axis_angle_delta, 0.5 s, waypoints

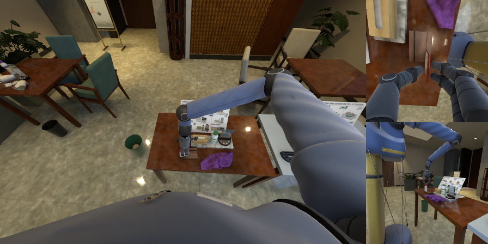R 499 20 909, -5 -1 -100, -99 -9 5, 18, tips 0 -21 177, 15 19 178, -15 19 178. Base. Camera 132 1 1742, 59 5 -80, 8 -100 0

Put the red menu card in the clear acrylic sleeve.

position: 0.0 0.0 0.0; rotation: -0.03 -0.33 0.94 0.4; gripper: 0.5; thumb: 0.0 0.8 0.0; index: 0.0 -0.7 0.0; middle: 0.0 -0.6 0.0
base: 0.0 0.0 0.0
